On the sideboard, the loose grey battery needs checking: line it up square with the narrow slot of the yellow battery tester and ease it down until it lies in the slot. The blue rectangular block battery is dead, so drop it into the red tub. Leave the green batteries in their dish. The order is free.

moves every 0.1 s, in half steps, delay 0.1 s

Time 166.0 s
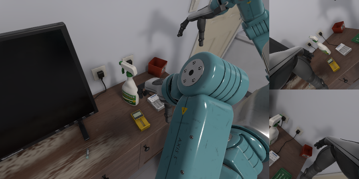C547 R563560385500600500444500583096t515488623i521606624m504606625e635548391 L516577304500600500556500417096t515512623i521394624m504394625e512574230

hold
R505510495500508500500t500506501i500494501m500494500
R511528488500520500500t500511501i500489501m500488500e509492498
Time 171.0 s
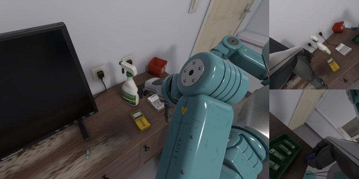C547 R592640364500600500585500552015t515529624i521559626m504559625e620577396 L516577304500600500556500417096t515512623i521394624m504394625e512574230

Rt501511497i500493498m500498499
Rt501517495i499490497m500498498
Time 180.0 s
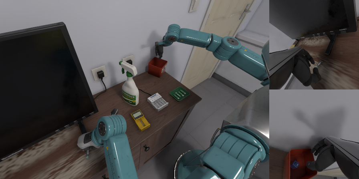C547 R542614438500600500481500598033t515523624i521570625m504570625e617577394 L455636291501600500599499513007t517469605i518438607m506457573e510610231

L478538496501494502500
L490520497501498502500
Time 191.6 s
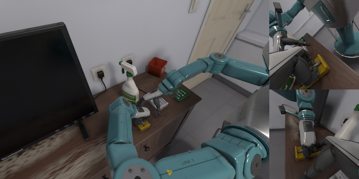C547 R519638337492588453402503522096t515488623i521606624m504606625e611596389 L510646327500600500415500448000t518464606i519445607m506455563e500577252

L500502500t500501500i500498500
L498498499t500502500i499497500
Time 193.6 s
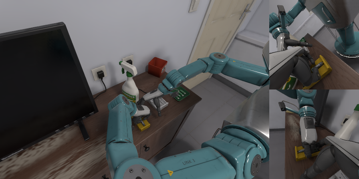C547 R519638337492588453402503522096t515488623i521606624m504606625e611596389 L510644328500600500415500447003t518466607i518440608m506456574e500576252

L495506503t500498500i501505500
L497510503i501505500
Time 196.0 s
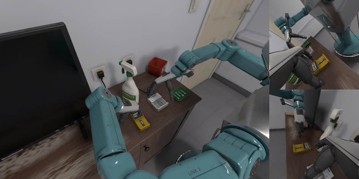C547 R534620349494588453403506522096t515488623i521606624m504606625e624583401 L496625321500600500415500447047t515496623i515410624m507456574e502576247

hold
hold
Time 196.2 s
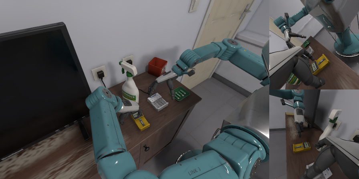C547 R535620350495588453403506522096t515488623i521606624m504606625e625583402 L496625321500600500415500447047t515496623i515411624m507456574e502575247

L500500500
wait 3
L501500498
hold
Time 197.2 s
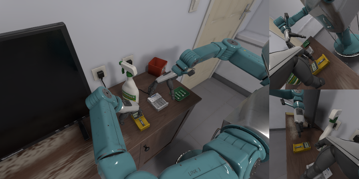C547 R535620350495588453403506522096t515488623i521606624m504606625e625583402 L496625320500600500415500447047t515496623i515411624m507456574e502576247

hold
hold
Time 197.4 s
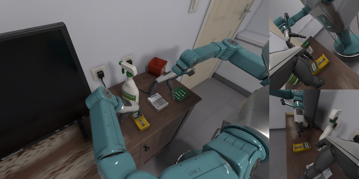C547 R535620350495588453403506522096t515488623i521606624m504606625e625583402 L496625320500600500415500447047t515496623i515411624m507456574e502576247

hold
hold
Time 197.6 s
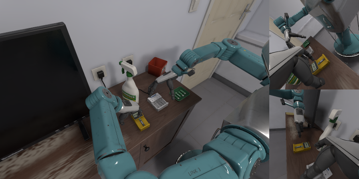C547 R535620350495588453403506522096t515488623i521606624m504606625e625583402 L496625320500600500415500447047t515496623i515411624m507456574e502576247

done
